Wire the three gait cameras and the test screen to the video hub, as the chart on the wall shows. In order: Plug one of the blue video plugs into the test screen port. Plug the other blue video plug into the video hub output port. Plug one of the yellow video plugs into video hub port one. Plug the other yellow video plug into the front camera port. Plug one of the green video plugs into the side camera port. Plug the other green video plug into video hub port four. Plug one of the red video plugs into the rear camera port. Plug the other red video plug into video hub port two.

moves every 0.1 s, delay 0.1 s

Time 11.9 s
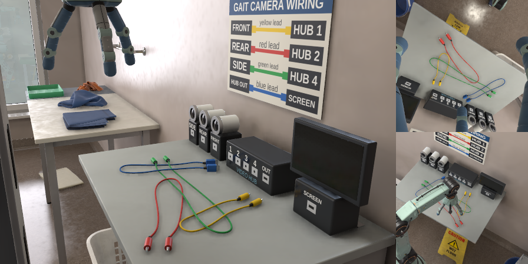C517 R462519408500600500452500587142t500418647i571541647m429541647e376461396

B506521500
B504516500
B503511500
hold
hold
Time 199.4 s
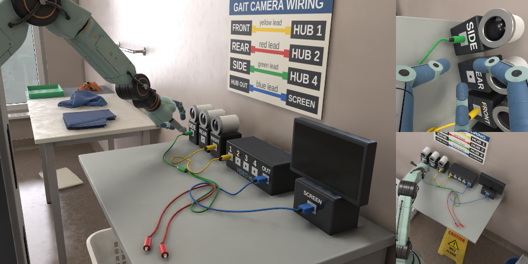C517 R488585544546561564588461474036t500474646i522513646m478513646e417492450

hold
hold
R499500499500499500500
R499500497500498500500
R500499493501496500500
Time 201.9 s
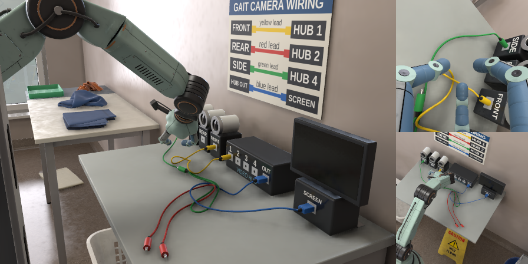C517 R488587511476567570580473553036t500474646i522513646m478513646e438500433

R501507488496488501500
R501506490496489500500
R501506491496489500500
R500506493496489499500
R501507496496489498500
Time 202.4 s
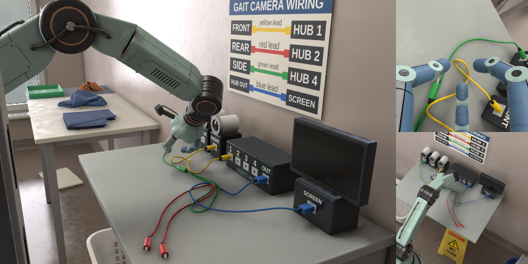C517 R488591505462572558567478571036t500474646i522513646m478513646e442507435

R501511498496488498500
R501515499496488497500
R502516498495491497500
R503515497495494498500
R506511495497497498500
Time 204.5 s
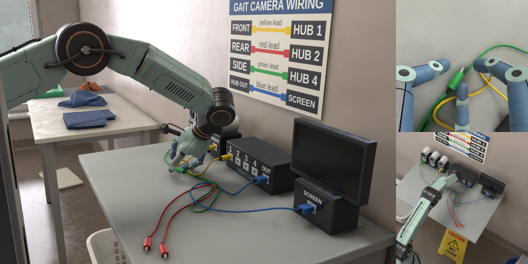C517 R489601497454576545547478585036t500474646i522513646m478513646e447515435

R495501494503498501500
R496501494m499499500
R496501494502499501500
R496500493502499501500
R497500493502499501500
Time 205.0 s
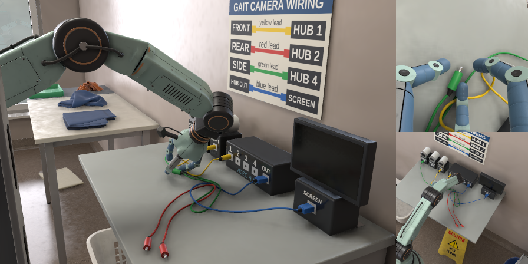C517 R486601494452573548545474585036t500474646i522513646m478513646e447513433

R498500494
R498500495501499501500
R499500495
R499500496500499500500
R499499498500499500500
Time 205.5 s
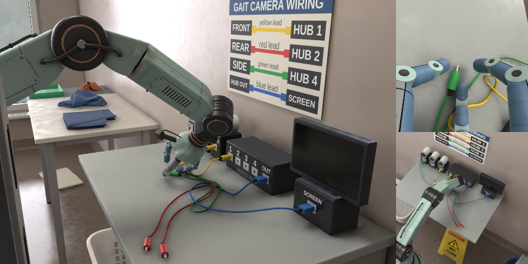C517 R485601491450572549544473585036t500474646i522513646m477513646e447512432

hold
hold
Rm500501500
Rt500505500i496498500m504498500
R500500500500499500500
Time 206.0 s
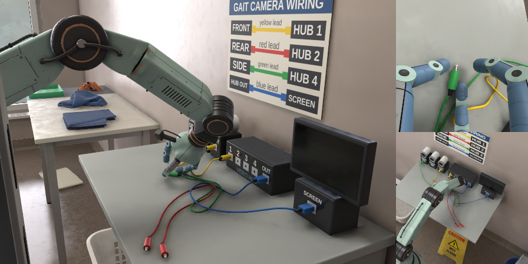C517 R485601490450572548544473586036t500474646i522513646m478513646e447512432

R501501501501497500500t500505500i496498500m504498500
R502501501501495499500t500501500i499499500m501499500
R503501501501493498500t500506497i492495496m508495496
R504500501502490498500t500502500i498499500m502499500
R504501502503488498500t500506498i492496497m508496497
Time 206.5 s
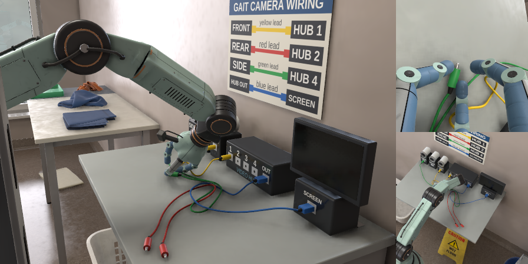C517 R486601491447572545535471589020t500482645i515509645m484509645e449517433

R504501502503487498500t500512495i486492492m514492492
R503501501502486499500t500501499i498499499m502499499
R503502501502486500500t500494503i507504504m493504504
R504502500502487501500
R504502499502489501500
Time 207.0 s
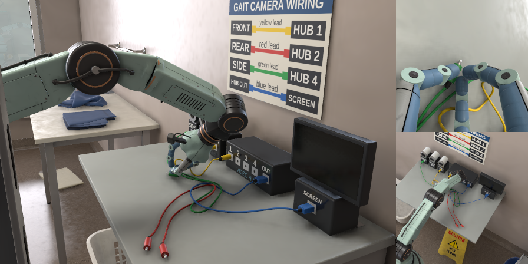C517 R488602491438571534512466593015t500483645i513507645m487507645e452530437

R502502499502491501500
R500502499501494501500
R500501499500496501500
R500500500
hold
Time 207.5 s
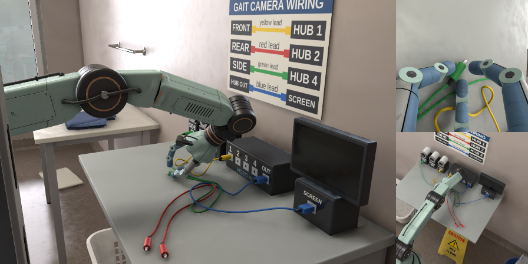C517 R489602490433570526500465594022t500481647i516509647m483509647e454538438

hold
hold
R501503501501496501500
R501506502501492502500
R500506502
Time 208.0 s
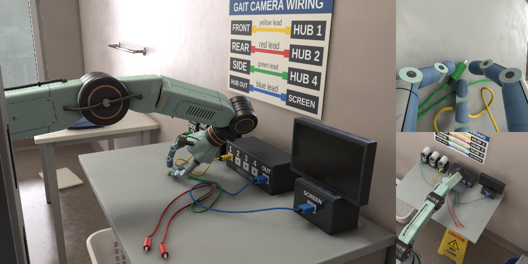C517 R489603491431569523495464593022t500481647i516509647m483509647e455547439

hold
hold
Rt500498501
hold
R499501500501500501500
R498501500501500503500t500497501
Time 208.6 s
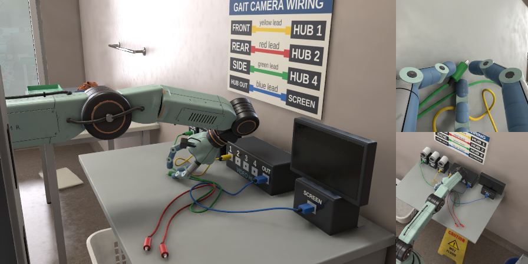C517 R488604491430568523494463593021t500482646i516509647m484509646e455549439

hold
R499502500
R499502500501500501500t500497501
Rm498500501
Rt500497502
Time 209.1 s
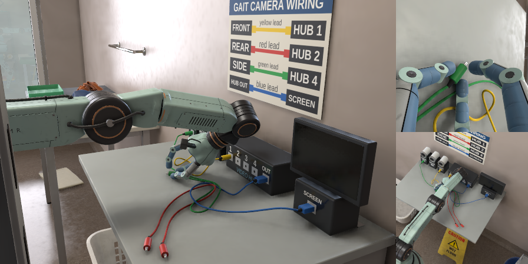C517 R488604491428566523495462592021t500482646i516509647m484510647e455552439

R500502501
hold
hold
R500502500t500496501
R501501500
hold
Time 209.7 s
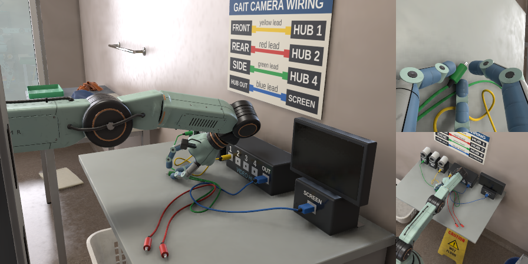C517 R488604491428566523495462592022t500482646i516509647m484510647e455554439

Rm498500500
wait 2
Rt500504500i496498500m504498500
Rt500505500
Rt500505500m504497500
Rt500503499i496497498m504497498
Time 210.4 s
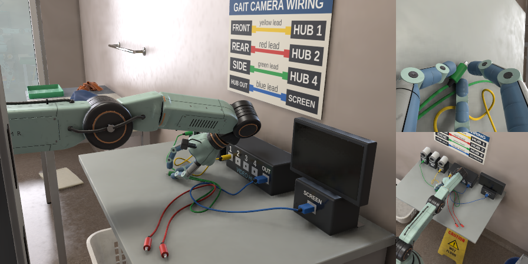C517 R488604491428566523495462592016t500484647i513508647m486509647e455554439

Rt500504499i495497498m505497498
Rt500504498
Rm504497498
hold
hold
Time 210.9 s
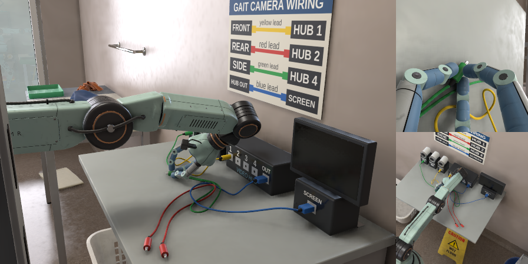C517 R488604491428566523495462592010t500486646i508505645m488509646e455554439

R500497500500502500500
R501493500500503500500
R501491500500503500500
R501493500500503500500
R500495500
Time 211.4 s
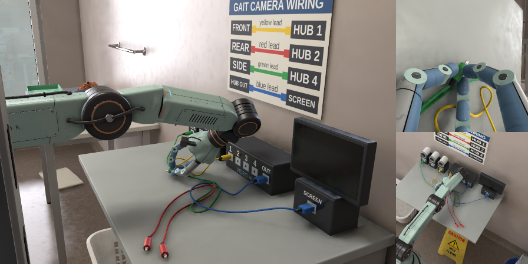C517 R489601491429565526499462592009t500486646i508505645m488509646e455546438

R500498500500501500500i499499500m504496498
R500500500t500504499
hold
hold
R501499500500502500500t500503498i500501500m503496498
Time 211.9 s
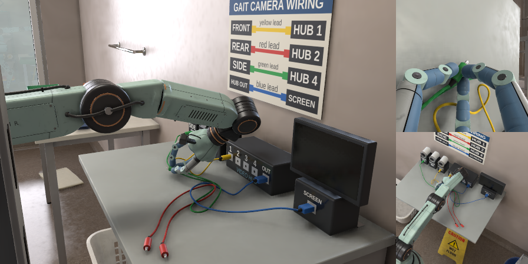C517 R489600491429565527500462593008t500486647i507504645m489509646e455545438

R503497499501504500500t500502499i501501501m502496499
R506495498503507499500i502501501m501497499
R509493497504510499500t500501499i503501501
R512491497505514499500
R515490498507517499500m501498499
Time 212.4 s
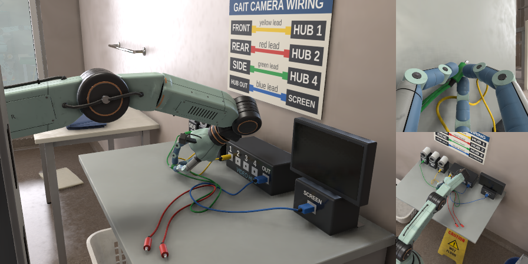C517 R492598490434564539512458590011t500485646i509505646m488509647e455535433

R517488499508517498500t500503499i499500500m502497499
R518487500507516498500t500505498i496498498m505496497
R517488502507514497500m505495497
R517489503507512497500t500505498m505495497
R517488504507510497500
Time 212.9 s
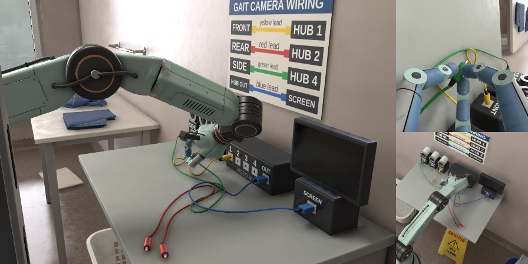C517 R501592491451559564534446577008t500486646i507504644m489509646e454524426

R519486506507509496500m504495498
R519485507507508495500t500504499
R519485508506507495500t500503499i501500500m503495498
R521487509506507496500i501501501
R523490510507507496500t500502499i502502501m501496499
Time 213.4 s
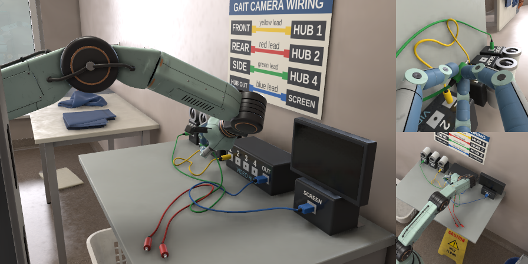C517 R512584496466554577540434564008t500486647i507504644m489509646e454522424

R523493511507507495500i503502501m501497499
R522494512507507495500t500502499m500498499
R522498513508507496500t500502499i502501501
R522503513510507496500m502498499
R515506509510506495500t500504498i498499499m505496498
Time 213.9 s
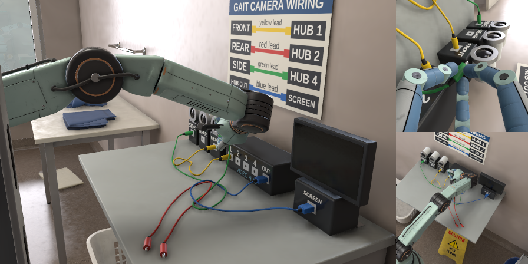C517 R524581502480544587542423549011t500486647i510506645m487508646e457530425

R506507503508504495500t500505498i496498498m506496497
R499507500506502496500m506496497
R498506500504501497500
R500504500m504496498
Rt500503499i501500501m503496499
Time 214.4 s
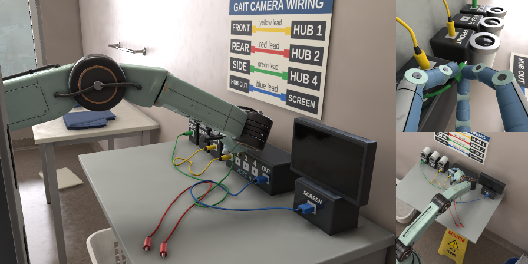C517 R527584504487535593538415537007t500487646i506504644m489509646e457530424

R500501500t500502499i502501501m501495499
Rt500501499i503501501m500495499
Ri503501501m500496499
Rt500501500i501501501m500497500
Ri499500500m500499500
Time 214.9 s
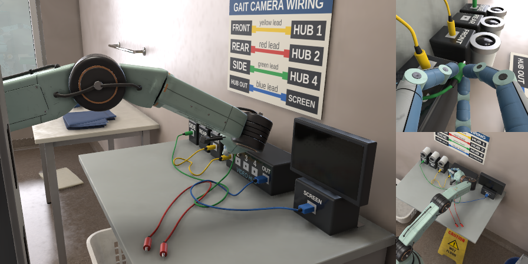C517 R527584504487535593538415537010t500486646i509505645m489510647e457530424

R500501500t500499500i499500499m499500500
R501503500t500497500i501501499m498501499
R501504500
R501504500
R501503500
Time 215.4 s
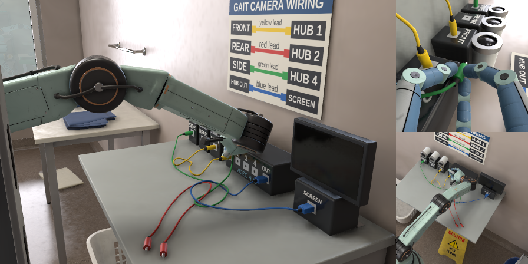C517 R527585504487535593538415537014t500484646i510506644m487511646e457532424

R501502501
R501501501i499499500
hold
Ri499498500
hold
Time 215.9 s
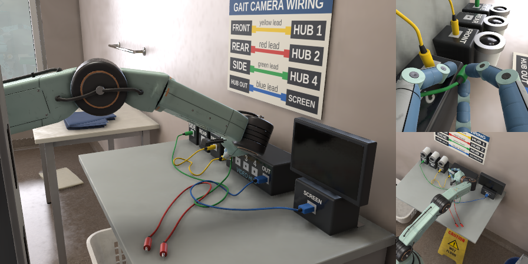C517 R528586504487535593538415537016t500483646i511507645m486511646e458532424

Ri498498499m501500500
Rt500505500i502501501m502496500
hold
Rt500503500m499498500
Rt500506497i491495496m508493496
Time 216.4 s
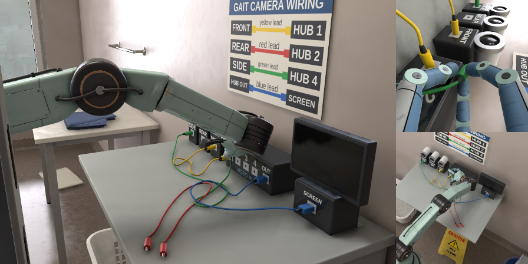C517 R528586504487535593538415537013t500487647i513507646m487509647e458532424

Rt500514492i480488488m519488488
Rt500521486i472484479m527483479
Rt500521487
Rm526484480
hold
